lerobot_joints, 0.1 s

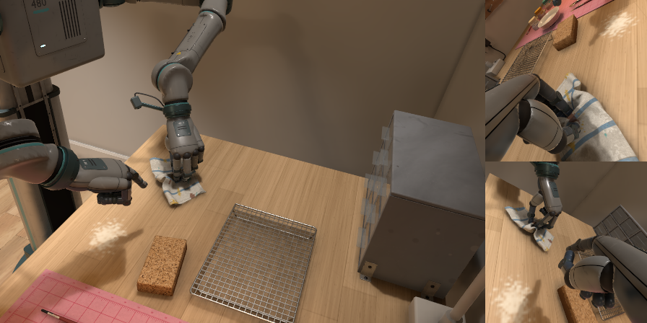R joints 54 75 122 105 -48 -67 -32, 505 -222 103, 5 12 -99, 36 92 13, 0, tips 33 78 95, 29 111 116, 5 29 74, -8 26 68, -19 29 64. L joints 90 41 69 118 -118 -55 75, 469 0 15, -1 0 -100, -81 58 1, 10, tips 19 -36 121, 22 -59 122, 5 -64 122, -9 -32 78, -18 -32 71. Torso joints 728. Camera 928 -561 603, -37 71 -60, 85 52 9
{"right_j1.pos": 54.4, "right_j2.pos": 74.8, "right_j3.pos": 121.8, "right_j4.pos": 105.4, "right_j5.pos": -48.3, "right_j6.pos": -67.2, "right_j7.pos": -32.1, "right_grip.pos": 0, "right_thumb_x.pos": 33.0, "right_thumb_y.pos": 78.5, "right_thumb_z.pos": 94.6, "right_index_x.pos": 29.0, "right_index_y.pos": 110.6, "right_index_z.pos": 115.8, "right_middle_x.pos": 5.3, "right_middle_y.pos": 29.2, "right_middle_z.pos": 74.5, "right_ring_x.pos": -8.1, "right_ring_y.pos": 26.0, "right_ring_z.pos": 68.5, "right_little_x.pos": -19.2, "right_little_y.pos": 28.7, "right_little_z.pos": 64.2, "left_j1.pos": 89.9, "left_j2.pos": 41.5, "left_j3.pos": 68.7, "left_j4.pos": 118.2, "left_j5.pos": -118.5, "left_j6.pos": -55.4, "left_j7.pos": 75.1, "left_grip.pos": 11, "left_thumb_x.pos": 19.1, "left_thumb_y.pos": -36.0, "left_thumb_z.pos": 121.2, "left_index_x.pos": 22.2, "left_index_y.pos": -59.0, "left_index_z.pos": 121.8, "left_middle_x.pos": 5.0, "left_middle_y.pos": -63.7, "left_middle_z.pos": 122.0, "left_ring_x.pos": -8.7, "left_ring_y.pos": -31.6, "left_ring_z.pos": 78.5, "left_little_x.pos": -18.4, "left_little_y.pos": -32.0, "left_little_z.pos": 70.6, "t1.pos": 728.3}

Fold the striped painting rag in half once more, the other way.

{"right_j1.pos": 54.4, "right_j2.pos": 74.6, "right_j3.pos": 121.8, "right_j4.pos": 105.2, "right_j5.pos": -48.3, "right_j6.pos": -67.3, "right_j7.pos": -32.0, "right_grip.pos": 0, "right_thumb_x.pos": 32.5, "right_thumb_y.pos": 78.6, "right_thumb_z.pos": 95.0, "right_index_x.pos": 28.9, "right_index_y.pos": 109.8, "right_index_z.pos": 115.2, "right_middle_x.pos": 5.4, "right_middle_y.pos": 29.1, "right_middle_z.pos": 74.3, "right_ring_x.pos": -8.6, "right_ring_y.pos": 25.8, "right_ring_z.pos": 68.8, "right_little_x.pos": -18.4, "right_little_y.pos": 28.9, "right_little_z.pos": 64.0, "left_j1.pos": 89.6, "left_j2.pos": 41.3, "left_j3.pos": 68.5, "left_j4.pos": 117.9, "left_j5.pos": -118.8, "left_j6.pos": -55.2, "left_j7.pos": 75.1, "left_grip.pos": 77, "left_thumb_x.pos": 11.9, "left_thumb_y.pos": -1.0, "left_thumb_z.pos": 119.0, "left_index_x.pos": 25.7, "left_index_y.pos": -94.9, "left_index_z.pos": 120.7, "left_middle_x.pos": 8.6, "left_middle_y.pos": -91.1, "left_middle_z.pos": 121.2, "left_ring_x.pos": -8.8, "left_ring_y.pos": -31.5, "left_ring_z.pos": 78.1, "left_little_x.pos": -18.3, "left_little_y.pos": -32.7, "left_little_z.pos": 71.1, "t1.pos": 728.1}
